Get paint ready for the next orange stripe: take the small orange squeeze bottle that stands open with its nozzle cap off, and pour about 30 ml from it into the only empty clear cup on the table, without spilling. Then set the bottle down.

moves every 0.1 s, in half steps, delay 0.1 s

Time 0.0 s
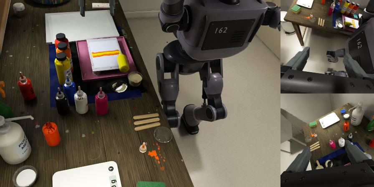C547 R473613447507564424401512502094e536569462 L646616436427568493480488597094e725630472

hold
R498510482500506500500
R492526457501514502500
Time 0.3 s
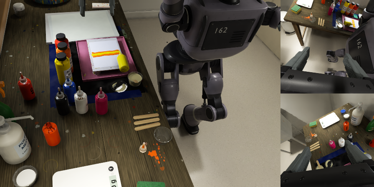C547 R473613447506564423401512502094e536569462 L646616436427568493480488597094e725630472

R488540430501522502500
R485550415499528503496
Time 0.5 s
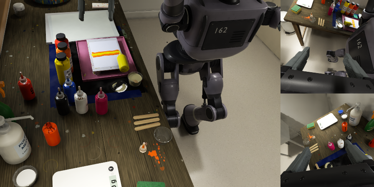C547 R472617441501565424401511508094e538570459 L646616436427568493480488597094e725630472

R483556412501530504500
R483558415501532504500
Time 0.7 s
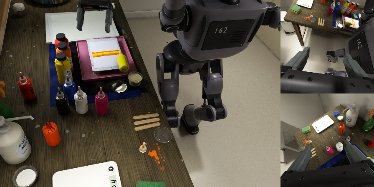C547 R471622431492564424402510519090e541573452 L646616436427568493480488597094e725630472

R483560415501532504500
R483560412501534504496
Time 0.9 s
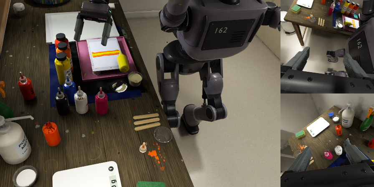C547 R469629422482565426405509530090e545578445 L646616436427568493480488597094e725630472

R482562410502534503500
R482562410501534504500
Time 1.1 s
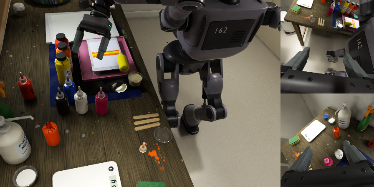C547 R467635413472565429409507542086e550584438 L646616436427568493480488597094e725630472

R482562413501536504500
R483564415501538504496e542572459
